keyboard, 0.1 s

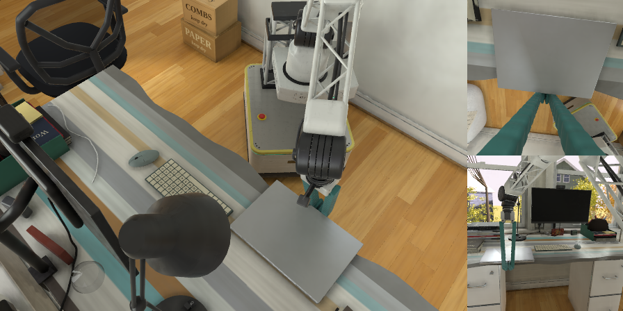R 263 979 524, 21 95 22, -73 0 68, 0. Camera 976, 0 81 59, 100 0 0

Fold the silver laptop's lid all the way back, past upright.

> a2 r6 s3
